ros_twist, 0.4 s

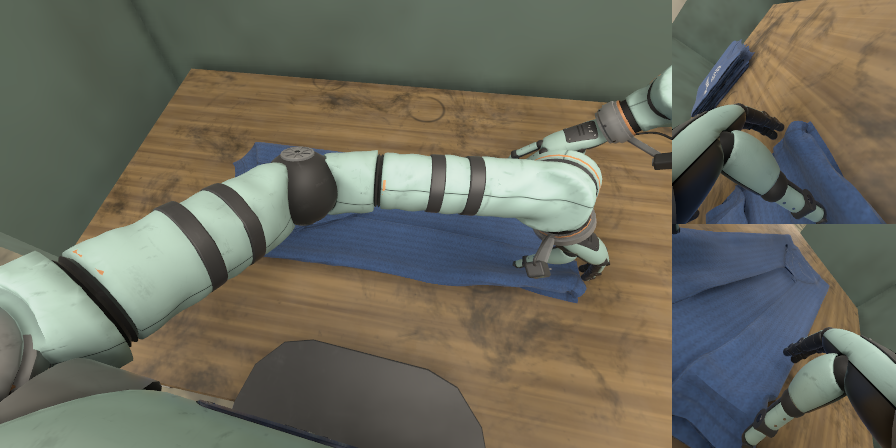R 575 -251 53, 0 0 -100, -6 100 0, 81, tips 12 -10 103, 18 88 105, 3 90 105. L 385 -261 53, 0 0 -100, -6 100 0, 81, tips 12 10 103, 18 -89 104, 3 -89 106. Base. Head 14 52. Camera 151 16 512, 46 15 -88, 24 -97 -4

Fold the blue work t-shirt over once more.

right_twist: {linear: {x: 0.000, y: 0.002, z: -0.023}, angular: {x: 0.00, y: 0.00, z: 0.00}}
right_gripper: {position: 0.081}
right_thumb: {thumb_x: 0.000, thumb_y: 0.000, thumb_z: 0.000}
right_index: {index_x: 0.000, index_y: 0.000, index_z: 0.000}
right_middle: {middle_x: 0.000, middle_y: 0.000, middle_z: 0.000}
left_twist: {linear: {x: -0.001, y: 0.001, z: -0.022}, angular: {x: 0.00, y: 0.00, z: 0.00}}
left_gripper: {position: 0.080}
left_thumb: {thumb_x: 0.000, thumb_y: 0.000, thumb_z: 0.000}
left_index: {index_x: 0.000, index_y: 0.000, index_z: 0.000}
left_middle: {middle_x: 0.000, middle_y: 0.000, middle_z: 0.000}
cmd_vel: {linear: {x: 0.000, y: 0.000}, angular: {z: 0.000}}
head: {pan: 0.00, tilt: 0.00}
